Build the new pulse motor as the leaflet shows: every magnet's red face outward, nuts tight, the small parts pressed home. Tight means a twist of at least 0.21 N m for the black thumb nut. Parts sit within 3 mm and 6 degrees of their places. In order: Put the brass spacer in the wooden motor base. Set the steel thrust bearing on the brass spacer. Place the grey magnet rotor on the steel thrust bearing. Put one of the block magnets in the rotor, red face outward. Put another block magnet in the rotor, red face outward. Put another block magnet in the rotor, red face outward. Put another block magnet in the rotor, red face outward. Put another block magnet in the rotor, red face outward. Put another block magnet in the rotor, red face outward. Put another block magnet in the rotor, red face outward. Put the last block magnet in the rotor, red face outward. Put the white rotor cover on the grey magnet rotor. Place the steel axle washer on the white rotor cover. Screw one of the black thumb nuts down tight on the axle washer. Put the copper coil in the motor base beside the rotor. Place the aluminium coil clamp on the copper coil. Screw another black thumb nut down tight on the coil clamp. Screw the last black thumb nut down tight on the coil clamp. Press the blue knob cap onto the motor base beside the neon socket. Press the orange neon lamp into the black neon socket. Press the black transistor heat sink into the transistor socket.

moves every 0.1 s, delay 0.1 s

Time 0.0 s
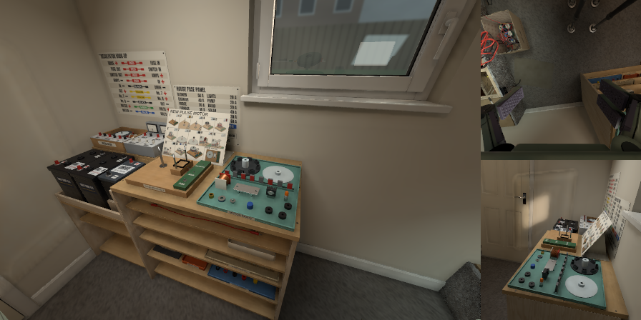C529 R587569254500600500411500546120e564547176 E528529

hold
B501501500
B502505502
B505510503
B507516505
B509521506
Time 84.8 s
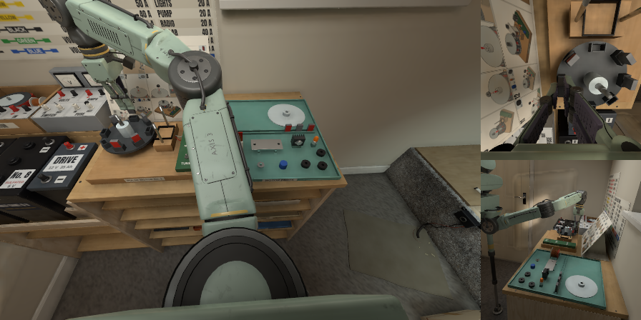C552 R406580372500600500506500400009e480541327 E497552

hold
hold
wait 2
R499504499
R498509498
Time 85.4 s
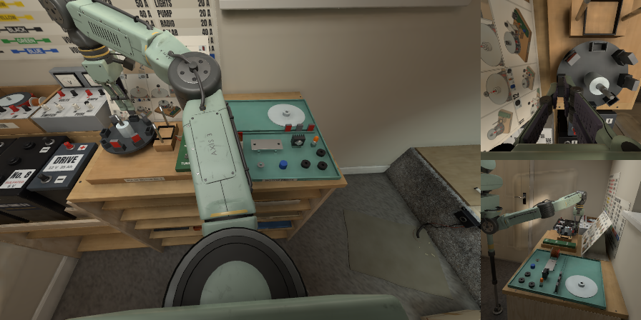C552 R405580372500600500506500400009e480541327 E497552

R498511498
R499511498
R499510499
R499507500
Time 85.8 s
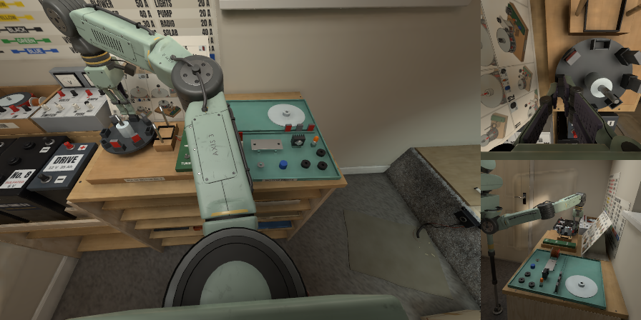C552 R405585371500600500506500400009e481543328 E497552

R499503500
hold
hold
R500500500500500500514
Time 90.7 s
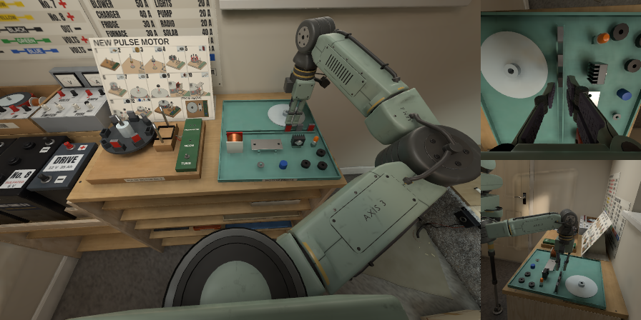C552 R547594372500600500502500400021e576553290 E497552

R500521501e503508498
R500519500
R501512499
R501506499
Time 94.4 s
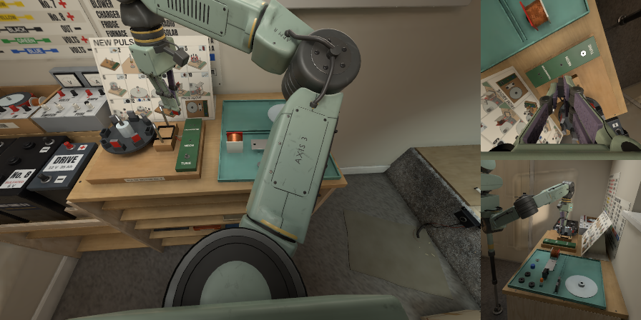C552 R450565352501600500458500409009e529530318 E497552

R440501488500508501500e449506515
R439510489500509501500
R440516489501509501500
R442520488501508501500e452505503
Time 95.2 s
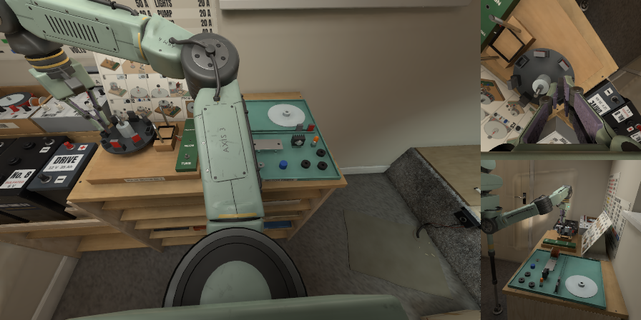C552 R400575341501600500437500422009e486534325 E497552

R489512497500502500500
R494507498
R495504499
R498502500500500501500
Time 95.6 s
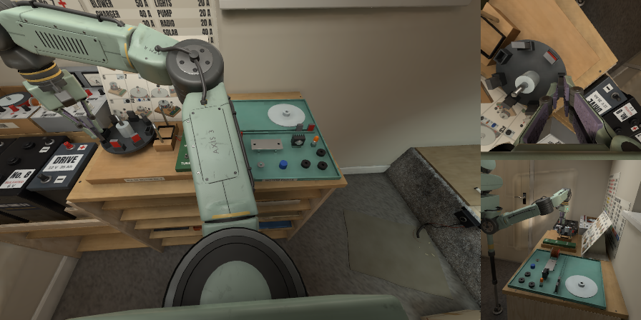C552 R394580340501600500434500425009e481536325 E497552

hold
hold
R500500500
hold
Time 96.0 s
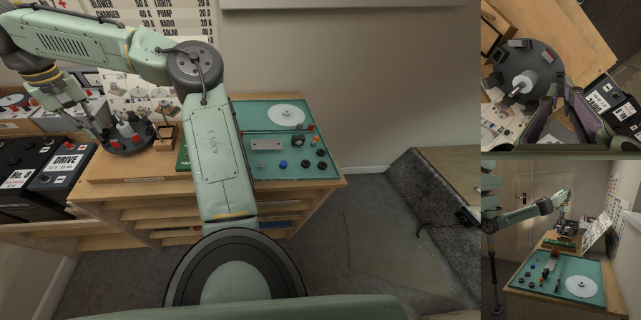C552 R394581340500600500434500425009e481536325 E497552

hold
R500500500
hold
R500501500
R502504500
R503508500
R502511500
R501512500
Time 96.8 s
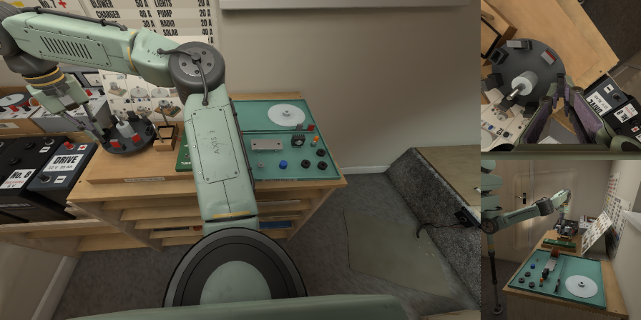C552 R394582340500600500434500424009e482537326 E497552

R500510501
R500506501
R501503500
hold
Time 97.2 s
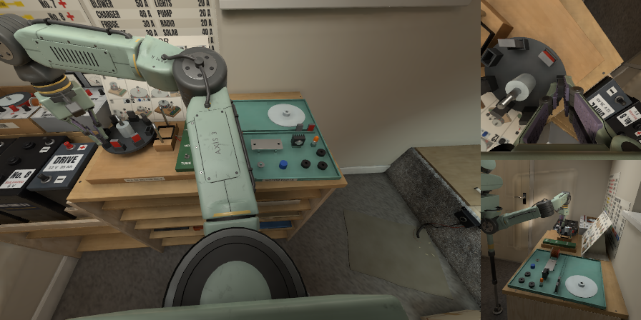C552 R394587340500600500434500424009e483539327 E497552

hold
hold
R500500501500500499514
R500500501500500499512
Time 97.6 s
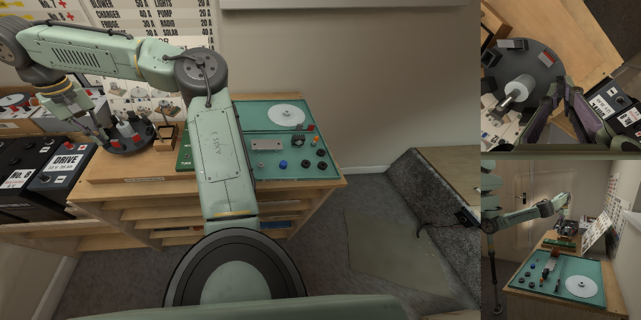C552 R394587340500600500434500424009e483540327 E497552

hold
hold
hold
hold
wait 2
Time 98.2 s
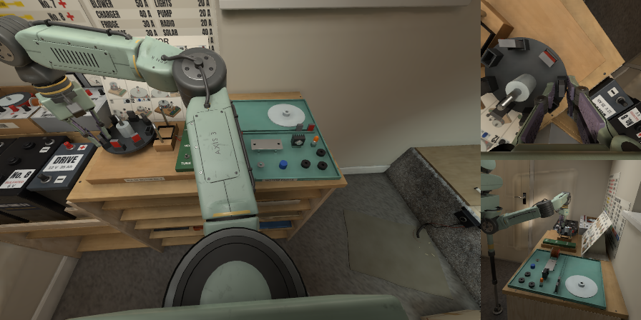C552 R394587340500600500434500424021e482540327 E497552

R500493500
R500484500
R504472500e502486494
R513465500500499500500e508481493
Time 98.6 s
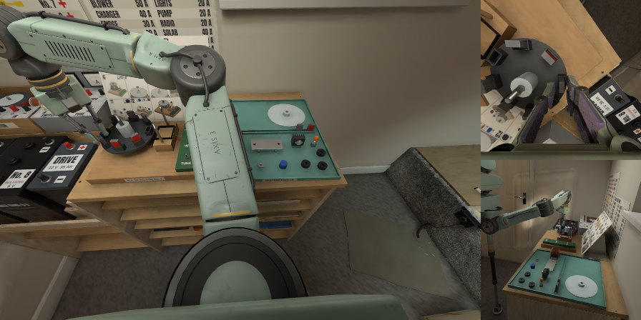C552 R395582340500600500434500424021e482538326 E497552

R529467505500496500500e523485497
R545475509500494500500e539489500
R554487512500493500500e549495502
R557496512500492500500e553500501
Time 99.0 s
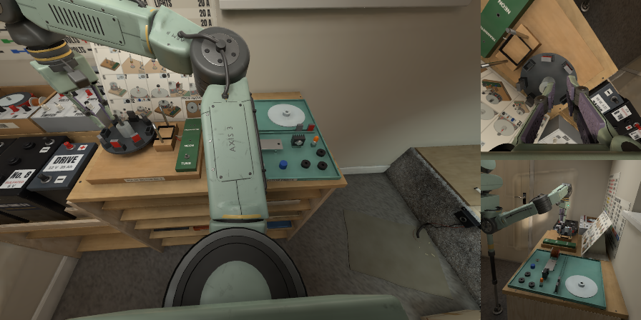C552 R409570342500600501439500421021e492532324 E497552

R560501512499492500500e555504499
R561503512499492499500e555507496
R560505512500492499500e551509494
R558506513500492499500e548512492
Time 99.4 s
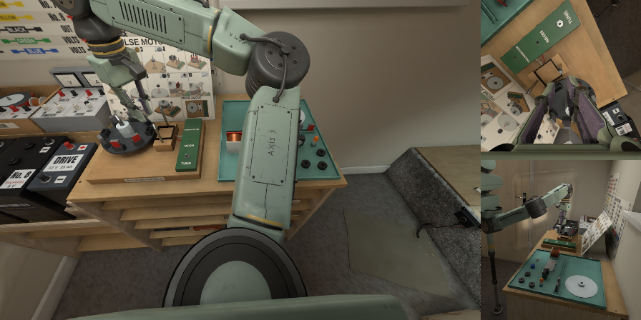C552 R435570348499600501449500414021e516533324 E497552

R557507511499493499500e546513490
R558508509499493499500e546514487
R559510510499492499500e544516485
R558511513500492499500e541517484
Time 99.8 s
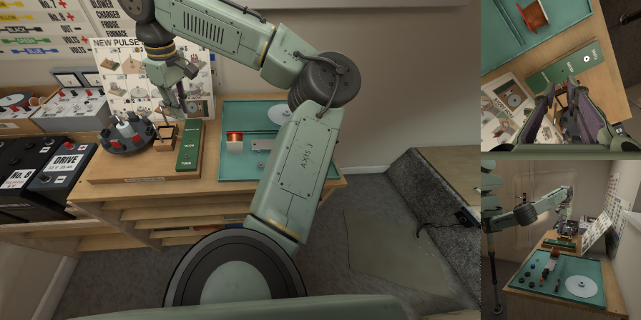C552 R460573352500600500460500409021e537538319 E497552

R558511515500492499500e538511480
R558510516500493500500e535502474
R560513513499493500500e534505473
R558514509500492499500e531503472
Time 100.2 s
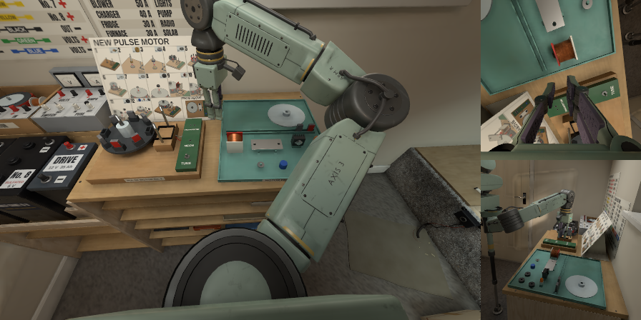C552 R486577359499600500470500405021e555543310 E497552

R559515510500492499500e529502471
R559514512500493499500e525508475
R559513514500493500500e521513480
R559512514500492500500e517505479
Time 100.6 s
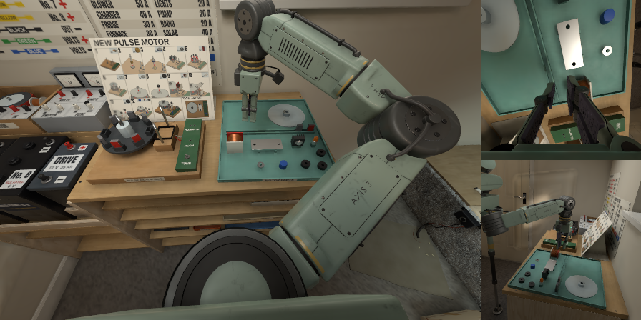C552 R512584364500600500482500402021e568546298 E497552

R558511513500492499500e513497479
R559510511501493499500e512501482
R556511510501493499500e511508487
R553512510500493499500e509512491
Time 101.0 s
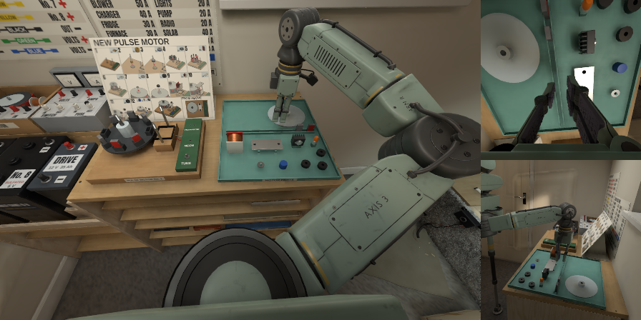C552 R538589369500600500493500400021e574548290 E497552

R543510508500494499500e505508496
R531507506500496499500e503505496
R521503504e502503497
R513502502501499500500e502502498
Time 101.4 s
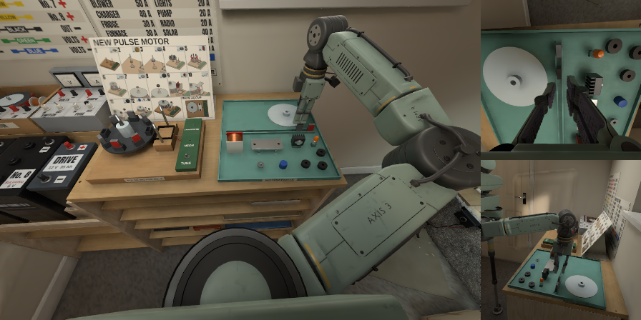C552 R555593372500600500501500400021e577552287 E497552

R508501500501499500500
R505501500
R502500500
hold
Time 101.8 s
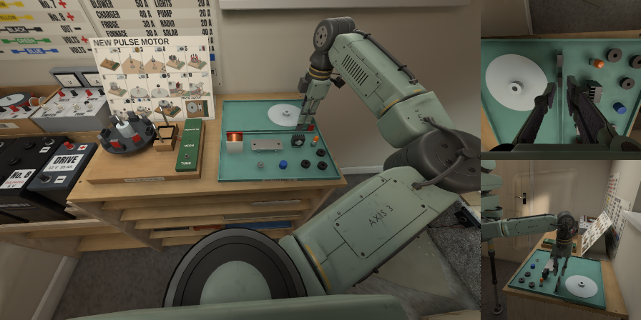C552 R558593372500600500502500400021e578552286 E497552

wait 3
R499505501500499500500
R498510501
R498516501
R499519500
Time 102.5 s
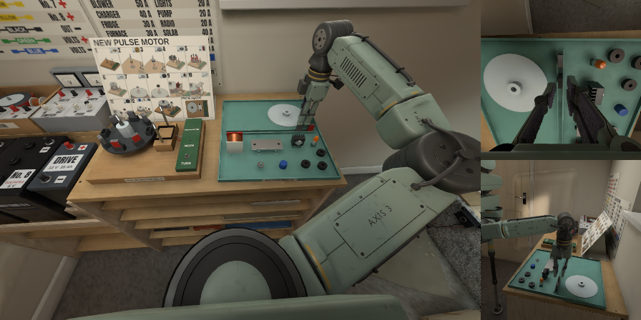C552 R558595372500600500503500400021e578554286 E497552

R500517500
R500512500
R500506500e501500498
hold
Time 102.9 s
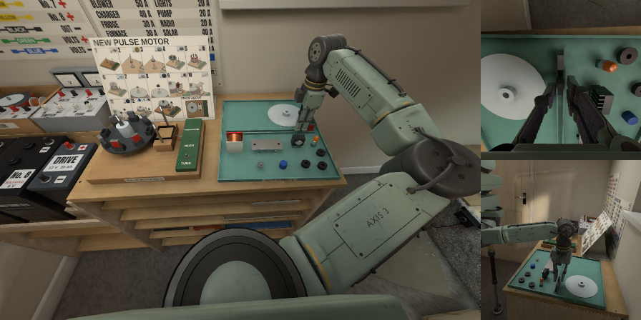C552 R558602373500600500503500400021e579558286 E497552

hold
hold
R500500500500500500479
hold
hold
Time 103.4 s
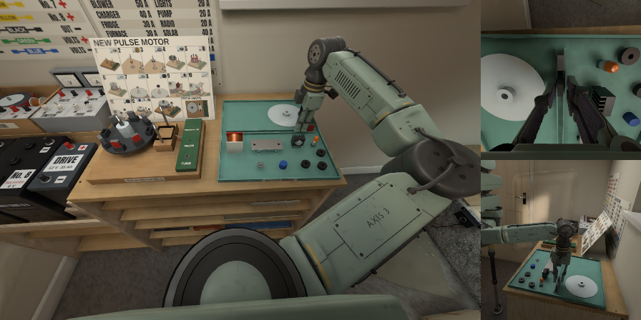C552 R558603373500600500503500400021e579557286 E497552

hold
hold
hold
hold
